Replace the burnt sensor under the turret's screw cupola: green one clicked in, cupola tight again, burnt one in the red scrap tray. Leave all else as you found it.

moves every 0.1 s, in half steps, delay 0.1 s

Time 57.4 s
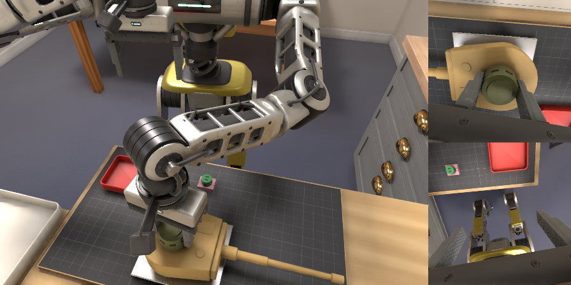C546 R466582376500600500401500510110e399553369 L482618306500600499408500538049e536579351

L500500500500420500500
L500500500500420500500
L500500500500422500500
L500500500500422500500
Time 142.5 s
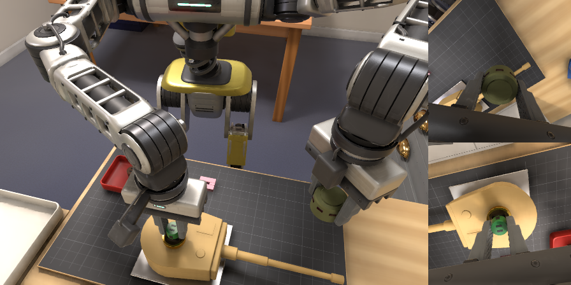C546 R482615306500600500402500521023e434562360 L543596308501600500544500410048e583532367

hold
R503502501
hold
R503504501
R503506501
hold
R503508501
hold
R501510502
R501512502
hold
R503512501
R503514501
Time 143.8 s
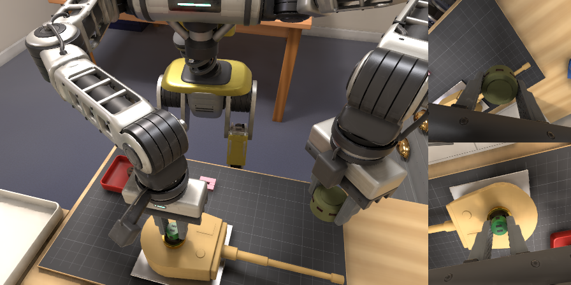C546 R482615306500600499402500521023e434562360 L543596308501600500544500410048e583532367

hold
R501516502
R501518502
hold
R501520502
hold
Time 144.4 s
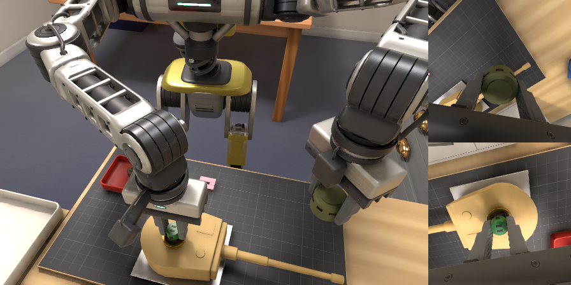C546 R482615306500600499402500521023e434562360 L543596308501600500544500410048e583532367

R503516503
R501510504
R501512504
R503514503
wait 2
R503512503
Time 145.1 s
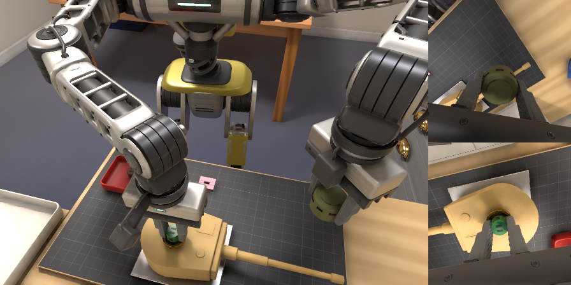C546 R482617306500600500402500522023e434562360 L543596308501600500544500410048e583532367

R505510502
R504508501
R503506501
R503504501
hold
R503502501
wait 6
R503500503
R503498503
R503496501
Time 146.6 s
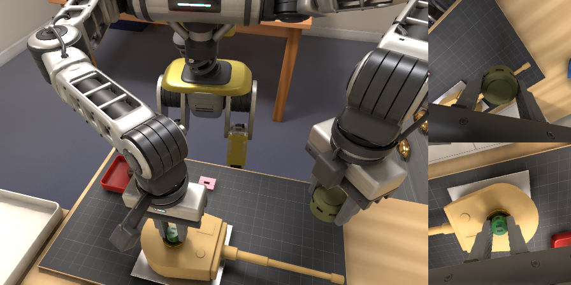C546 R482617306500600500402500522023e434562360 L543596308501600500544500410048e583532367

hold
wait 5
R503496501500500500528
R503498501
hold
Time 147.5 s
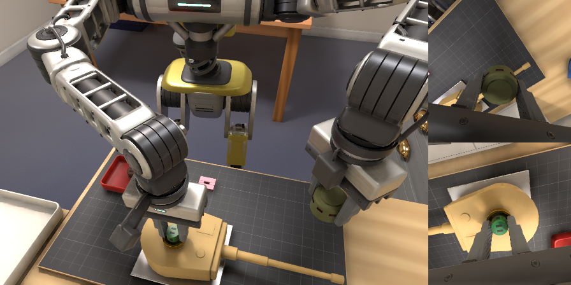C546 R482617306500600500402500521040e434562360 L543596308501600500544500410048e583532367

hold
hold
hold
R500496500
R500490500
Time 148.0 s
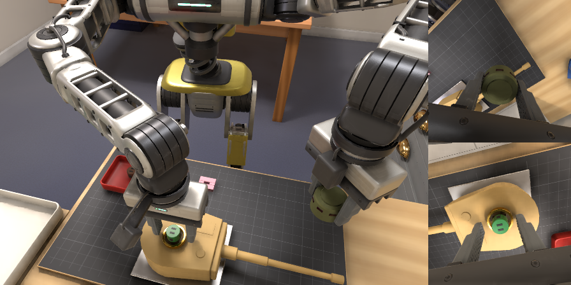C546 R482617306500600500402500522051e434562360 L543596308501600500544500410048e583532367

R502478499
R500470500
R496464508
R487460517
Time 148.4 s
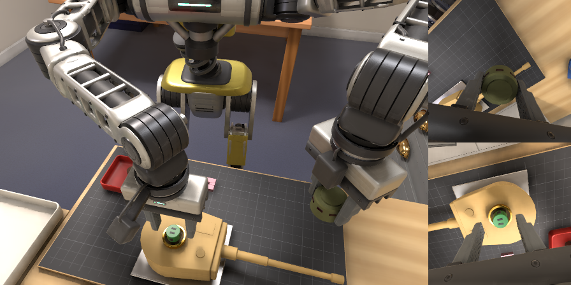C546 R483612306500600500402500522051e434560360 L543596308501600500544500410048e583532367

R477456536
R469458551
R469462556
R469468556
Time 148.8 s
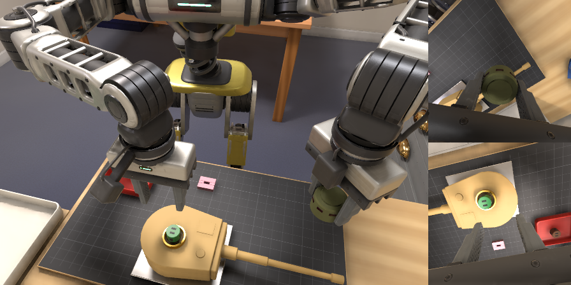C546 R477602315500600500402500521051e424556360 L543596308501600500544500410048e583532367

R467472556 L496500499
R463472556 L489500500
R460474555 L480500498
R461478556 L474500499
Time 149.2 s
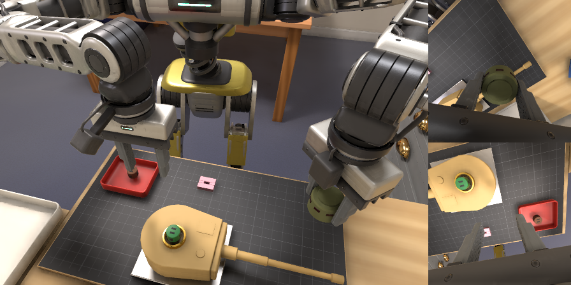C546 R470596327500600499402500522051e411553364 L541596308501600500544500410048e583532366

R463480558 L465500498
R463482558 L454502497
R463482558e451488528 L444502499
R464482560e449474535 L439502496
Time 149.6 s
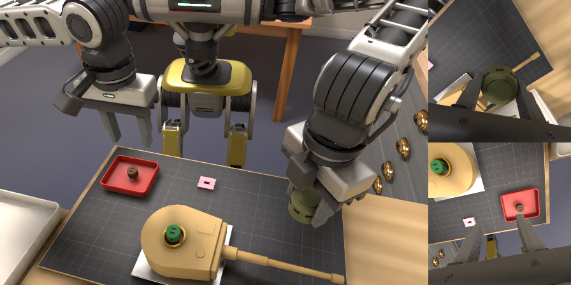C546 R461592339500600499402500521051e399552369 L533597307501600500544500410048e578531363

R461482565 L437502497
R461484569 L438504499e453496483
R458486568 L438504499
R458488566 L438504499
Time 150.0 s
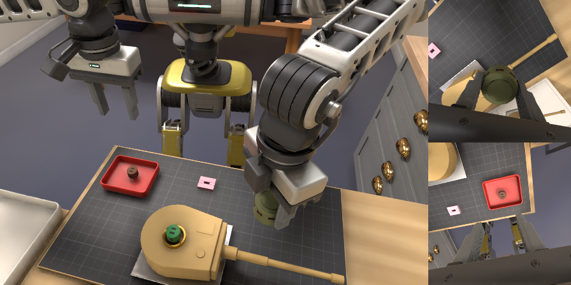C546 R453588353500600499402500521051e388548377 L519597307501600500544500410048e568531359

R462492560 L439506496
R471494555e465494538 L439508494
R477496544 L441508495
R482498534 L444508499
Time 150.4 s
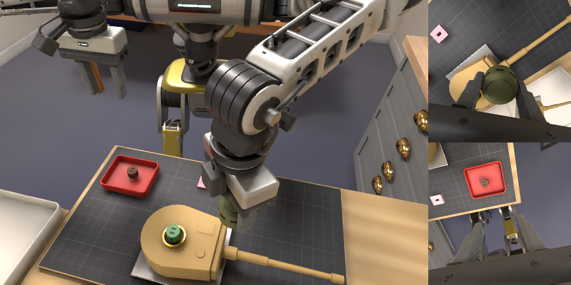C546 R446586366500600499402500521051e379548386 L506599306501600500544500410048e558532356

R489500523 L442510499e452504490
R495500515 L438510499
R498500507 L430514501
L429518502
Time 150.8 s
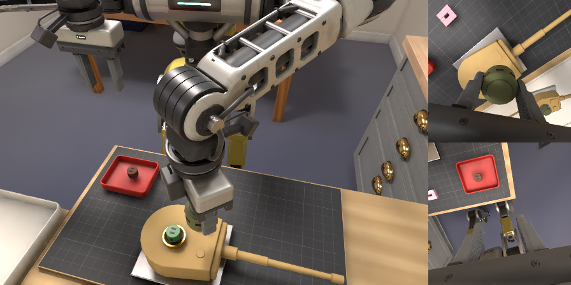C546 R443586370500600500402500522051e376547389 L494601306501600500544500410048e547534353

L445518500
L465520502
L484524502
L496524499
